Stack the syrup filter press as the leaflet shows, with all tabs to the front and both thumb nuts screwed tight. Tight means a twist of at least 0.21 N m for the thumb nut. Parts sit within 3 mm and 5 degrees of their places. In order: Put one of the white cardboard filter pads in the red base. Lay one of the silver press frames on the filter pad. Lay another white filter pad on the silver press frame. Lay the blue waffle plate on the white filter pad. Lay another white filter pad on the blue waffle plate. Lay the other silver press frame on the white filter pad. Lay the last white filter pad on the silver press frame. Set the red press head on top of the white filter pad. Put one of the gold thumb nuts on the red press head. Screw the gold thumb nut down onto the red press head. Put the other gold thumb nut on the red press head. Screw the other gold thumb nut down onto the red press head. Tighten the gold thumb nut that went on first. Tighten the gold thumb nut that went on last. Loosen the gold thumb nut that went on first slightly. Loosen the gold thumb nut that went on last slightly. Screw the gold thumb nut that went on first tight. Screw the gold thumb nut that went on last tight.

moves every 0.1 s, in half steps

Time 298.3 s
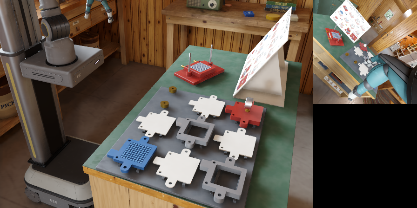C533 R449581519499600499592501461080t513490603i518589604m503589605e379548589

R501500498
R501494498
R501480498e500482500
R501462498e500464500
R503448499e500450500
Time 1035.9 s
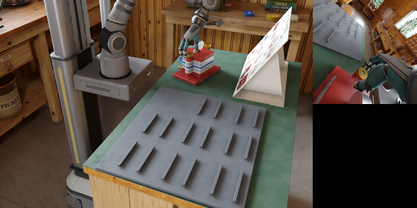C533 R534629547500600501420501440044t512511605i518568606m503568606e479564579

hold
hold
hold
hold
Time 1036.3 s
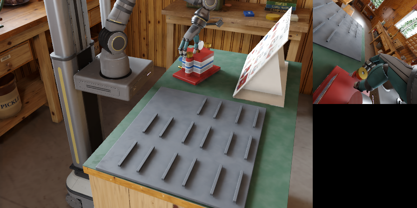C533 R534629547500600501420501440044t512511605i518568606m503568606e479564579

hold
hold
hold
hold
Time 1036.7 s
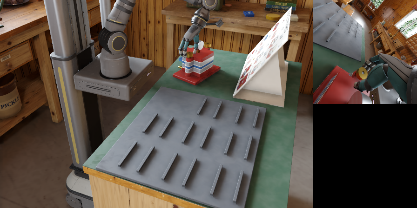C533 R534629547500600501420501440044t512511605i518568606m503568606e479564579

hold
hold
hold
hold
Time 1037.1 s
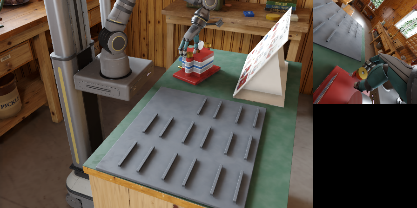C533 R534629547500600501420501440044t512511605i518568606m503568606e479564579

hold
hold
hold
hold
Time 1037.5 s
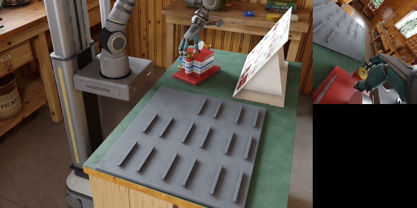C533 R534629547500600501420501440044t512511605i518568606m503568606e479564579

hold
hold
hold
hold
hold
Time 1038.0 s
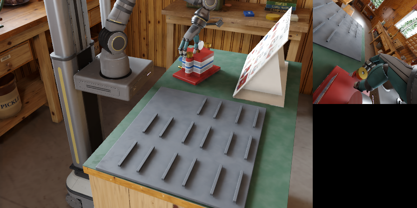C533 R534629547500600501420501440044t512511605i518568606m503568606e479564579

hold
hold
hold
hold
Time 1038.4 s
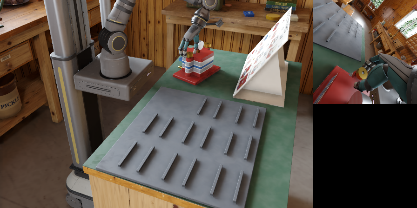C533 R534629547500600501420501440044t512511605i518568606m503568606e479564579

R501488498
R501476498
R499458497
R500444496
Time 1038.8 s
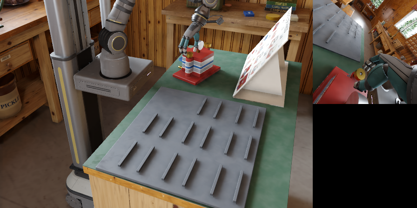C533 R534627547500600501420501440044t512511605i518568606m503568606e478564579

R502428496500496500500
R507422503500492500500
R514440513500480500500
R523468523500468500500
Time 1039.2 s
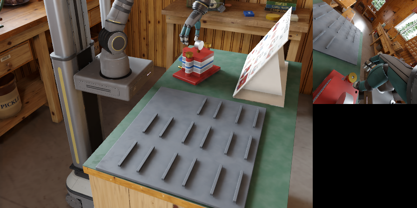C533 R535614548500600501423501436044t512511605i518568606m503568606e476563578

R528490532500458500500
R529498534500456500500
R528500536500454500500
R526500535500456500500
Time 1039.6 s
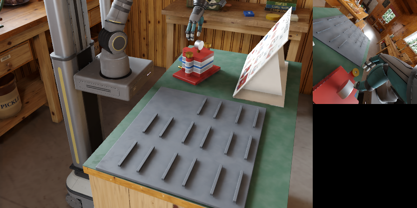C533 R540612554500600501442501419044t512511605i518568606m503568606e474562579

R527500534500456500500
R529502533500456500500
R529500533500456500500
R529498533500456500500
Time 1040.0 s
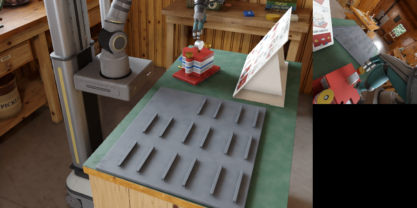C533 R545613560499600501465501406044t512511605i518568606m503568606e473562580

R529498534500456500500
R529500533500454500500
R529502533500454500500
R528500530501456498500
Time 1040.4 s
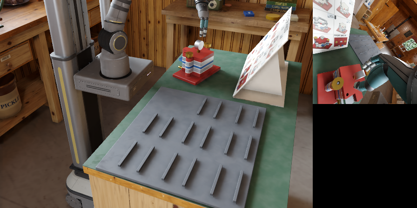C533 R550613566499600500491500400044t512511605i518568606m503568606e472562580

R528500530503458499500
R527500529502458501500
R524502526500462500500
R519508521500468500500
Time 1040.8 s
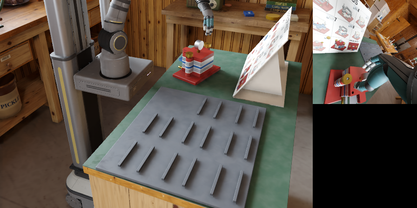C533 R555613571498600501516501401044t512511605i518568606m503568606e471561580

R513520515501478498500
R510532507
R504540502
R501540498500498500500
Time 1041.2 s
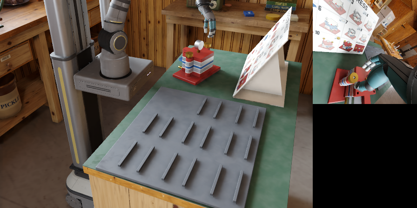C533 R557617574499600501525501403044t512511605i518568606m503568606e471561580

R497536497
R499530497
hold
hold
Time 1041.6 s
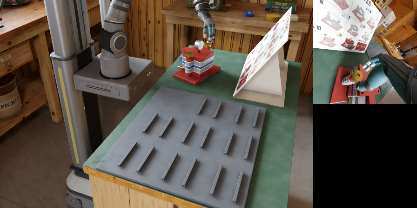C533 R557623573499600500526501404044t512511605i518568606m503568606e472562581

hold
R499500497
hold
hold
hold
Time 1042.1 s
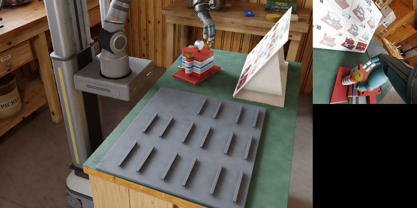C533 R557623573499600500526501403044t512511605i518568606m503568606e472562581

hold
hold
hold
hold
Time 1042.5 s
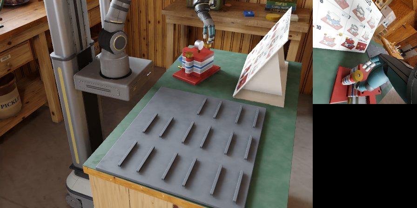C533 R557623573499600500526501403044t512511605i518568606m503568606e472562581

hold
hold
hold
hold
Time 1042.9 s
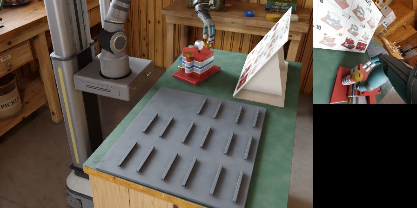C533 R557623573499600500526501403044t512511605i518568606m503568606e472562581

hold
hold
hold
hold
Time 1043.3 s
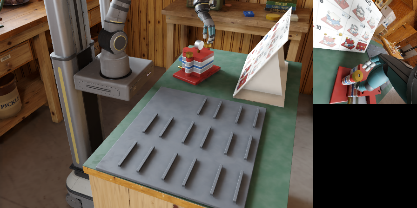C533 R557623573499600500526501403044t512511605i518568606m503568606e472562581

hold
hold
hold
hold
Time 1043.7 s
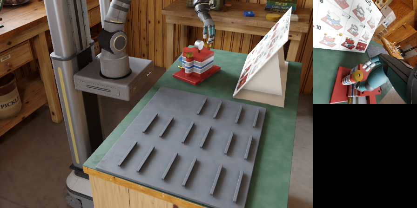C533 R557623573499600500526501403044t512511605i518568606m503568606e472562581

hold
hold
hold
hold
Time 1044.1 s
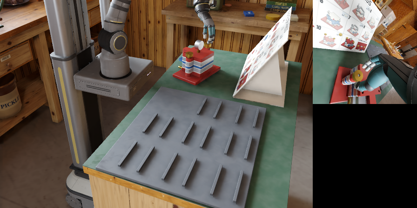C533 R557623573499600500526501403044t512511605i518568606m503568606e472562581

hold
hold
hold
hold
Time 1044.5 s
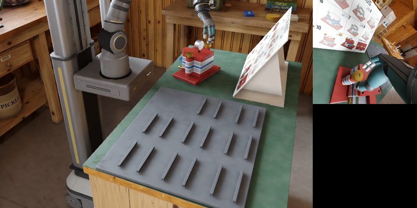C533 R557623573499600500526501403044t512511605i518568606m503568606e472562581

hold
hold
hold
hold
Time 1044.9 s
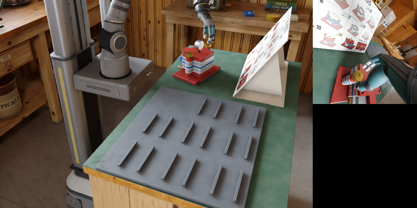C533 R557623573499600500526501403044t512511605i518568606m503568606e472562581

hold
hold
hold
hold
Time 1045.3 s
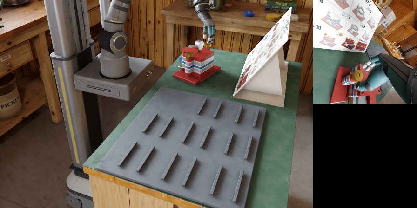C533 R557623573499600500526501403044t512511605i518568606m503568606e472562581

hold
hold
hold
hold
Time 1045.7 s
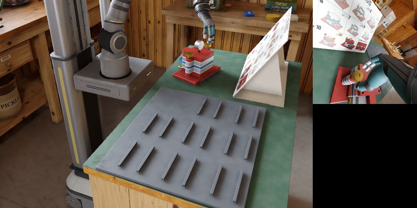C533 R557623573499600500526501403044t512511605i518568606m503568606e472562581

hold
hold
hold
hold
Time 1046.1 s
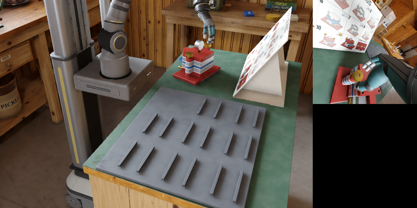C533 R557623573499600500526501403044t512511605i518568606m503568606e472562581

hold
hold
hold
hold
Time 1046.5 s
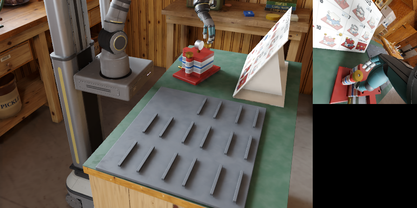C533 R557623573499600500526501403044t512511605i518568606m503568606e472562581

hold
hold
hold
hold
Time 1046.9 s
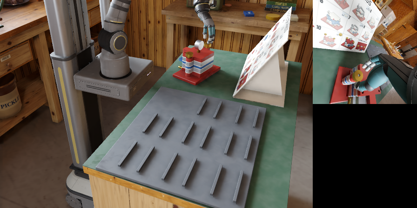C533 R557623573499600500526501403044t512511605i518568606m503568606e472562581

hold
hold
hold
hold
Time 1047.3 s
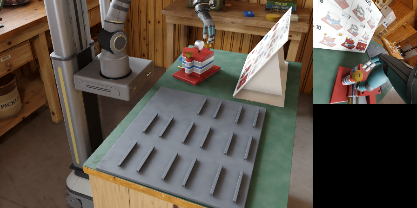C533 R557623573499600500526501403044t512511605i518568606m503568606e472562581

hold
hold
hold
hold
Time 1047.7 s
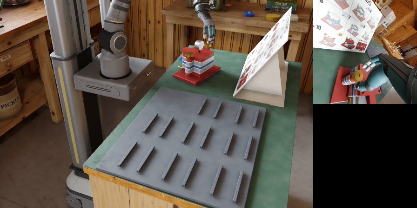C533 R557623573499600500526501403044t512511605i518568606m503568606e472562581

hold
hold
hold
hold
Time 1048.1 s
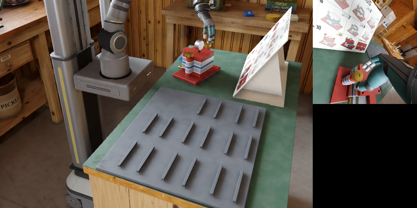C533 R557623573499600500526501403044t512511605i518568606m503568606e472562581

hold
hold
hold
hold
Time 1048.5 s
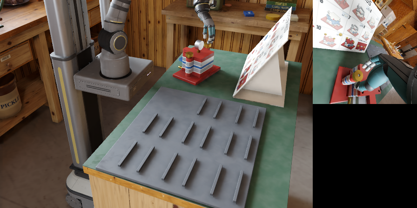C533 R557623573499600500526501403044t512511605i518568606m503568606e472562581

hold
hold
hold
hold
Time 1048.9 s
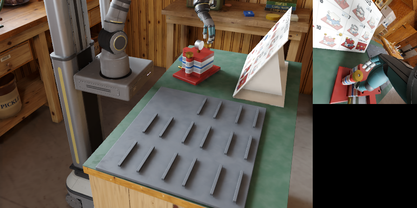C533 R557623573499600500526501403044t512511605i518568606m503568606e472562581

hold
hold
hold
hold
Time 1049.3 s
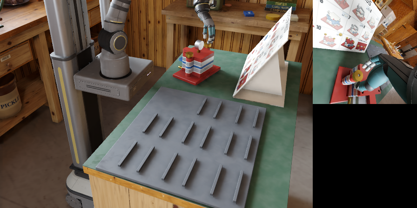C533 R557623573499600500526501403044t512511605i518568606m503568606e472562581

hold
hold
hold
hold
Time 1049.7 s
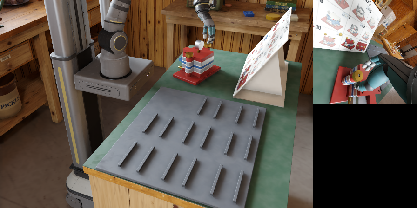C533 R557623573499600500526501403044t512511605i518568606m503568606e472562581

hold
R501506498
R502514496
R500522496
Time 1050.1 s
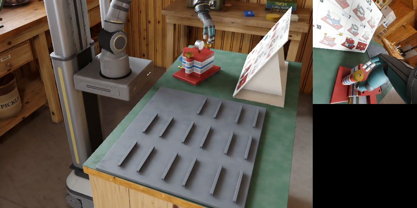C533 R557624573499600500526501403044t512511605i518568606m503568606e472562581

R501524494
R501524494
R501520494
hold
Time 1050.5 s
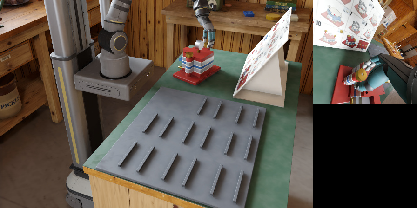C533 R557628573498600500526501403044t512511605i518568606m503568606e473562581

R502506496
hold
hold
hold
Rt500503500i500497500m500496500
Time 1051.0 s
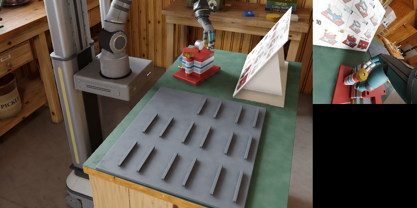C533 R557629573499600500526501403044t512511605i518568606m503568606e473562581

Rt500508500i500491500m500491500
Rt500512500i500488500m500487500
Rt500512500i500489500m500492500
Rt500504500m500494500
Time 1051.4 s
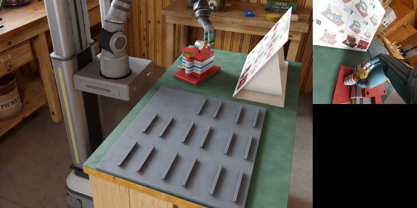C533 R557629572499600500526501403026t512519605i518558606m503558606e473562581

Rt501502499i500496499m500498499
Rt501509498i499492498m500495498
Rt502516495i499489496m500494497
Rt502518495i499488496m500494497
R500496500t502519495i500486496m500492498
R500494500t502518495
R500492500
R500490500
hold
